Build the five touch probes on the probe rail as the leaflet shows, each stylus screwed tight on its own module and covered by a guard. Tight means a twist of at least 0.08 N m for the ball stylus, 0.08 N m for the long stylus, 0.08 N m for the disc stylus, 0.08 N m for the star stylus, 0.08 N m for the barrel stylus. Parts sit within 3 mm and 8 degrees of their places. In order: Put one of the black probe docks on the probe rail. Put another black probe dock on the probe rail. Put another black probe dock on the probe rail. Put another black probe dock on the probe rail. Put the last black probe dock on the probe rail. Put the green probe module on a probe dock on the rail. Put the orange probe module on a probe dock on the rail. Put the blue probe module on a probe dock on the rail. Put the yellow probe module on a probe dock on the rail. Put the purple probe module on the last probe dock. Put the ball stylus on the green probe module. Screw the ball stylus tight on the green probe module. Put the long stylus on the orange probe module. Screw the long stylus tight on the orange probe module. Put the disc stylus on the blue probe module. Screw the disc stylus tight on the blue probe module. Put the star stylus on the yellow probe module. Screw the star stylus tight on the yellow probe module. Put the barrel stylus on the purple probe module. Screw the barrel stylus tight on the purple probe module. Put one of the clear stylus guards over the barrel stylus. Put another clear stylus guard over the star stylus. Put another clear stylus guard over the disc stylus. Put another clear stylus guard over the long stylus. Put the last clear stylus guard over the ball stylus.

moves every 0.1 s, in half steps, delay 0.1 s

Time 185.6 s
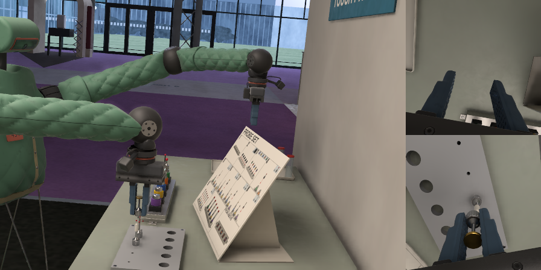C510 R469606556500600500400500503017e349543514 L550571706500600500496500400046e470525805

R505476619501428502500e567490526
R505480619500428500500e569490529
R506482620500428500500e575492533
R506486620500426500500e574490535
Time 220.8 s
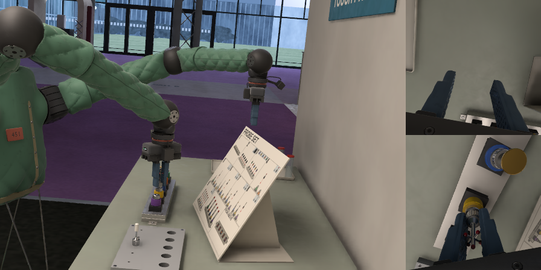C510 R476612634500600500587500549016e391503556 L550571706500600500496500400046e470525805

R497502500499608498500
R497502500499602498500
R497502500502566499500e512478534
R497502500502526499500
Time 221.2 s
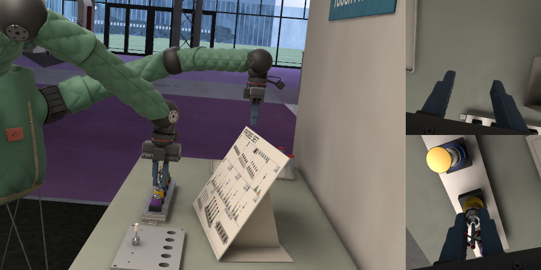C510 R475612634500600499598500480016e390494564 L550571707500600500496500400046e470525805

hold
hold
R497502500500500500510
hold
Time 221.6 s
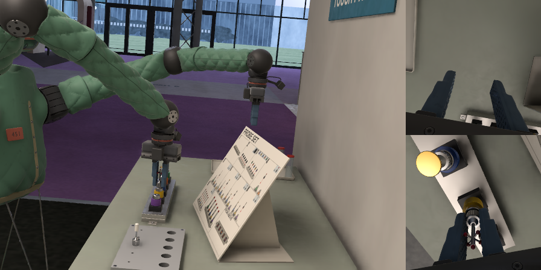C510 R475612634500600500597500475016e390491566 L550571706500600500496500400046e470524805

hold
hold
R497496500500494500500
R497496500500454500500
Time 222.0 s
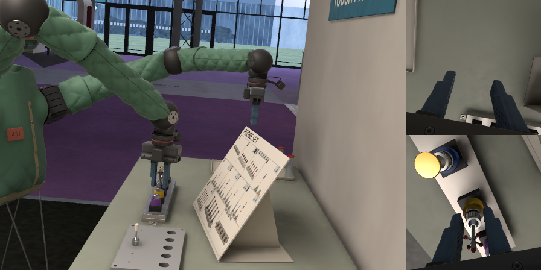C510 R475613634500600500597500475026e390491567 L550571707500600500496500400046e470524805

R499498498500410500500
R498498497500386500500
R498498497500384500500
R496498498500384500500e515560465
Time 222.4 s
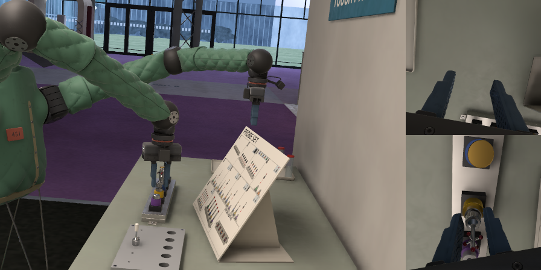C510 R476612634500600499593500537026e391499559 L550571706500600500496500400046e470524805

R496498501500382500500
R497496500500382500500
R497498500500384500500e517556473
R499498498500384500500
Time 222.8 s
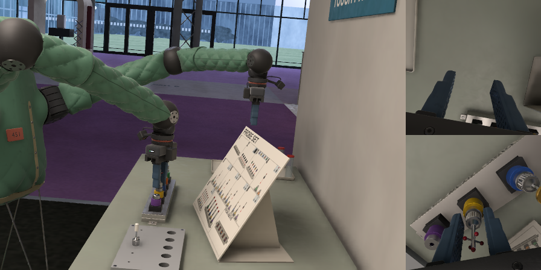C510 R475612634500600499535501594026e391510552 L550571707500600500496500400046e469525805

R497498500500384500500e515548480
R497498500500382500500
R497496500500384500500e513546484
R497498500501386502500
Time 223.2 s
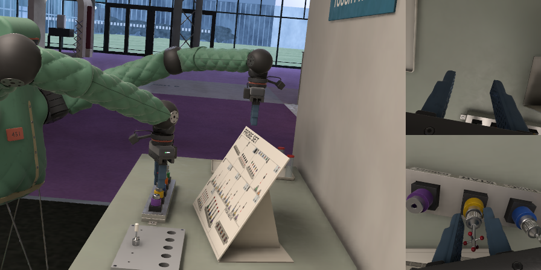C510 R475612634500600499453501588026e392518547 L550571706500600500496500400046e470524805

R497498500500384500500e514544489
R499498498500384500500
R497498500500382500500e513540490
R499498498500384500500
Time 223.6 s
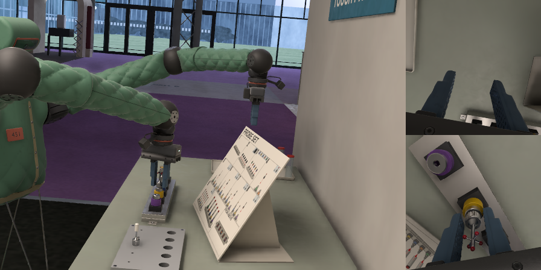C510 R476612634500600500403500525026e393525543 L550571706500600500496500400046e470524805

R496498498500384500500e512538493
R497498500500384500500
R497498500500382500500e512534496
R497498500498386501500
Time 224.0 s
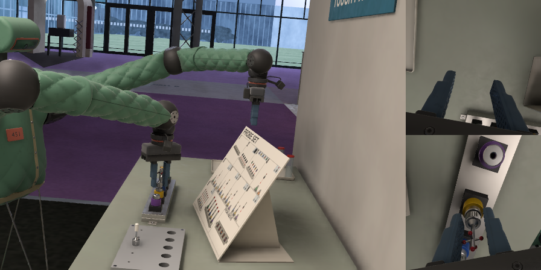C510 R475613634500600500417500445026e394532541 L550571706500600500496500400046e470524805

R497496500498392501500
R497498500500428500500
hold
R498498497500496500500
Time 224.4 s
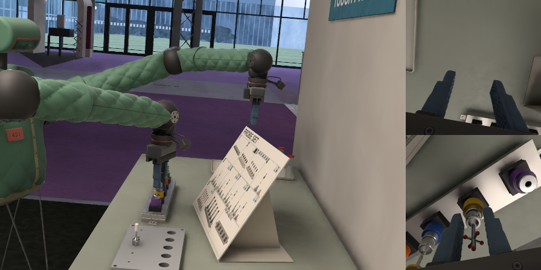C510 R476612634500600500465500407026e394537539 L550571706500600500496500400046e469525805

R496496498500500500474
R497496500
hold
hold
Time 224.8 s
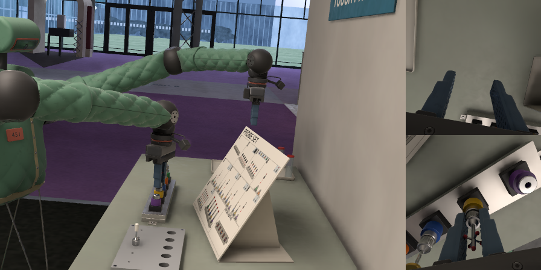C510 R475612634500600500465500406016e394537539 L550571707500600500496500400046e469525805

R497498500500508500500
R497498500500546500500e507492509
R497498500500590500500
R497498500500610500500e506482511
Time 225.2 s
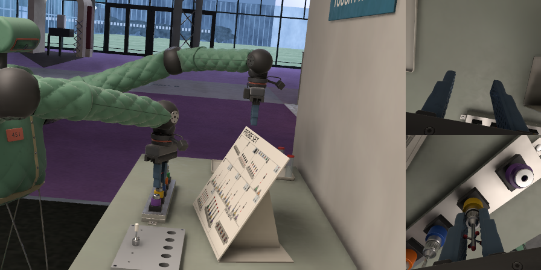C510 R475612634500600499446500416016e394536540 L550571706500600500496500400046e469525805

R499498498502618499500
R499498498502616499500e504480512
R497498500502618499500
R497498500499618498500e505476516
